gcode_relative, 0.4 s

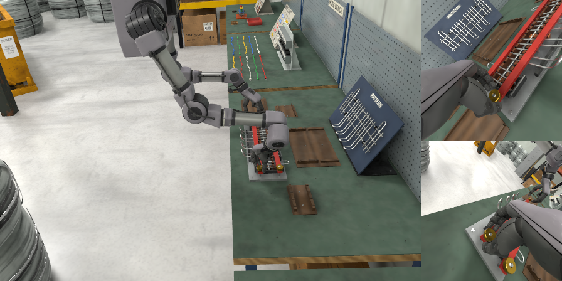R 426 -216 64, 1 0 -100, -45 89 -1, 36, tips 15 22 124, 23 73 126, 5 72 125, -11 40 66, -27 38 59. L 418 250 66, -1 -1 -100, -92 39 1, 36, tips 16 -21 124, 23 -72 125, 5 -72 125, -11 -40 65, -27 -38 59. Base. Camera 341 -1437 955, -8 85 -52, 100 5 -7

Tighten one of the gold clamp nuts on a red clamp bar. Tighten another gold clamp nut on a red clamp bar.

T1 G91 G1 X0.5 Y0.4 Z-3.4 A0.2 B-0.1 C25.9 S22.7
T1 M100 (thumb) 0.0 5.8 0.0
T1 M100 (index) -1.0 -5.8 0.0
T1 M100 (middle) 0.0 -3.7 0.1
T2 G91 G1 X0.2 Y-0.1 Z-3.7 A0.0 B-0.4 C25.9 S23.6
T2 M100 (thumb) -0.3 -5.8 0.0
T2 M100 (index) 0.2 5.5 0.0
T2 M100 (middle) 0.0 7.5 0.0
T2 M100 (ring) 0.1 0.1 1.3
